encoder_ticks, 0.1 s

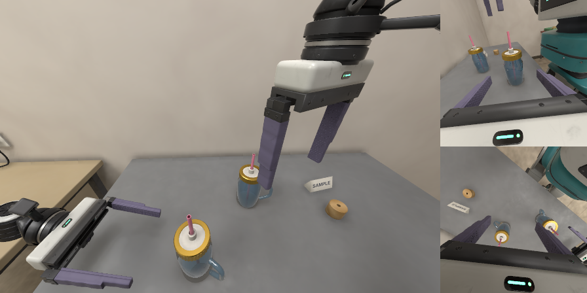R joints 151 38 -116 107 -42 93 37, 344 -169 288, 0 -1 -100, -37 93 -1, 126. L joints 59 75 -77 110 157 -62 82, 340 139 105, -16 -95 -26, -99 17 0, 128. Torso joints 322. Base. Camera 158 -11 462, 83 -11 -54, -13 -99 0
3769,2479,726,3270,1568,3110,2473,126,2715,2906,1168,3299,3831,1340,2981,128,322,0,0,2048

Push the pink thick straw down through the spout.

done
